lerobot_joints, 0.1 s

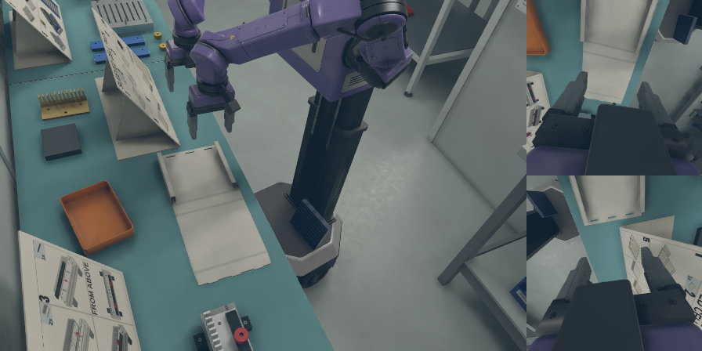R joints 147 9 39 106 -17 -65 -10, 450 -60 1107, 3 -1 -100, 98 -17 3, 79. L joints 145 18 34 105 -21 -69 -36, 480 127 1107, 2 0 -100, -98 17 -2, 79. Torso joints 834. Base. Camera 848 800 1820, -42 -51 -75, -83 54 10
{"right_j1.pos": 147.1, "right_j2.pos": 9.2, "right_j3.pos": 39.2, "right_j4.pos": 106.1, "right_j5.pos": -16.9, "right_j6.pos": -65.2, "right_j7.pos": -10.4, "right_grip.pos": 84, "left_j1.pos": 145.4, "left_j2.pos": 18.4, "left_j3.pos": 34.5, "left_j4.pos": 105.0, "left_j5.pos": -21.0, "left_j6.pos": -68.6, "left_j7.pos": -36.0, "left_grip.pos": 84, "t1.pos": 834.2, "forward.pos": 0.0, "left.pos": 0.0, "turn_left.pos": 0.0}

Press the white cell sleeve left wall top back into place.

{"right_j1.pos": 144.7, "right_j2.pos": 5.4, "right_j3.pos": 39.0, "right_j4.pos": 107.1, "right_j5.pos": -19.2, "right_j6.pos": -58.9, "right_j7.pos": -8.5, "right_grip.pos": 84, "left_j1.pos": 143.5, "left_j2.pos": 18.4, "left_j3.pos": 33.0, "left_j4.pos": 108.0, "left_j5.pos": -25.6, "left_j6.pos": -63.0, "left_j7.pos": -37.0, "left_grip.pos": 84, "t1.pos": 834.1, "forward.pos": 0.1, "left.pos": 0.0, "turn_left.pos": 0.0}
